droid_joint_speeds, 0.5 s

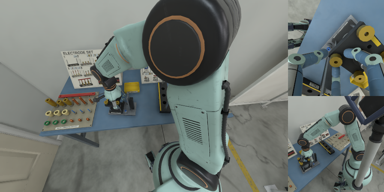R joints -27 16 108 -5 49 45, 395 204 1008, 0 0 -100, 97 -26 0, 36, tips 0 -26 147, 22 13 147, -23 13 147. Torso joints 280. Base. Head -24 54. Camera 39 180 1520, 53 -24 -81, -41 -91 0

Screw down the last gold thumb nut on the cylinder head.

[0.00, 0.00, 0.00, 0.00, 0.00, -2.02, 0.75, 0.000, 0.000, 0.000, 0.000, 0.000, 0.000, 0.000, 0.000, 0.000, 0.000, 0.000, 0.000, 0.000, 0.00, 0.00]
